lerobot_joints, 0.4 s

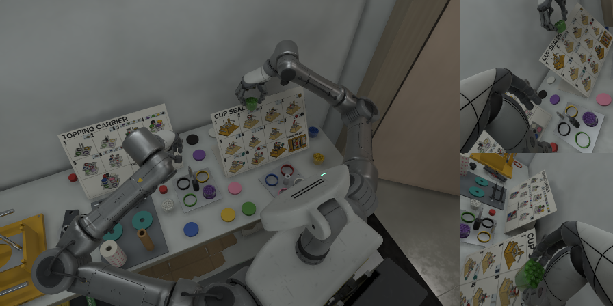R joints 46 68 -14 113 91 -85 -1, 611 -333 321, 0 -1 -100, 67 74 -1, 43, tips 14 20 134, 26 79 135, 7 81 135, -11 47 60. L joints 75 55 -41 129 83 -82 40, 542 63 372, 0 0 -100, -64 77 0, 62, tips 12 -12 134, 26 -89 135, 7 -90 135, -11 -43 71. Torso joints 654. Base. Camera -24 292 1203, 46 -37 -81, -64 -77 -1
{"right_j1.pos": 46.1, "right_j2.pos": 68.3, "right_j3.pos": -14.1, "right_j4.pos": 112.5, "right_j5.pos": 91.0, "right_j6.pos": -85.3, "right_j7.pos": -0.6, "right_grip.pos": 42, "right_thumb_x.pos": 13.7, "right_thumb_y.pos": 20.4, "right_thumb_z.pos": 133.8, "right_index_x.pos": 26.1, "right_index_y.pos": 78.8, "right_index_z.pos": 135.2, "right_middle_x.pos": 6.8, "right_middle_y.pos": 80.9, "right_middle_z.pos": 135.1, "right_ring_x.pos": -10.8, "right_ring_y.pos": 47.0, "right_ring_z.pos": 60.1, "left_j1.pos": 75.4, "left_j2.pos": 54.7, "left_j3.pos": -41.1, "left_j4.pos": 129.4, "left_j5.pos": 82.7, "left_j6.pos": -82.2, "left_j7.pos": 39.8, "left_grip.pos": 60, "left_thumb_x.pos": 12.2, "left_thumb_y.pos": -11.7, "left_thumb_z.pos": 133.8, "left_index_x.pos": 26.2, "left_index_y.pos": -89.2, "left_index_z.pos": 135.4, "left_middle_x.pos": 7.2, "left_middle_y.pos": -89.9, "left_middle_z.pos": 135.3, "left_ring_x.pos": -10.8, "left_ring_y.pos": -43.3, "left_ring_z.pos": 71.0, "t1.pos": 654.5, "forward.pos": 0.0, "left.pos": 0.0, "turn_left.pos": 0.0}

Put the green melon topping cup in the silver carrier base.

{"right_j1.pos": 50.2, "right_j2.pos": 59.8, "right_j3.pos": -20.7, "right_j4.pos": 118.2, "right_j5.pos": 88.6, "right_j6.pos": -84.5, "right_j7.pos": 1.4, "right_grip.pos": 28, "right_thumb_x.pos": 13.6, "right_thumb_y.pos": 32.3, "right_thumb_z.pos": 132.0, "right_index_x.pos": 24.6, "right_index_y.pos": 73.4, "right_index_z.pos": 134.5, "right_middle_x.pos": 6.6, "right_middle_y.pos": 75.5, "right_middle_z.pos": 133.3, "right_ring_x.pos": -10.8, "right_ring_y.pos": 46.4, "right_ring_z.pos": 60.1, "left_j1.pos": 75.4, "left_j2.pos": 54.7, "left_j3.pos": -41.1, "left_j4.pos": 129.4, "left_j5.pos": 82.7, "left_j6.pos": -82.2, "left_j7.pos": 39.8, "left_grip.pos": 60, "left_thumb_x.pos": 12.6, "left_thumb_y.pos": -11.1, "left_thumb_z.pos": 133.9, "left_index_x.pos": 26.2, "left_index_y.pos": -89.4, "left_index_z.pos": 135.4, "left_middle_x.pos": 7.1, "left_middle_y.pos": -90.0, "left_middle_z.pos": 135.4, "left_ring_x.pos": -10.8, "left_ring_y.pos": -43.6, "left_ring_z.pos": 70.3, "t1.pos": 654.5, "forward.pos": 0.1, "left.pos": -0.2, "turn_left.pos": 0.0}
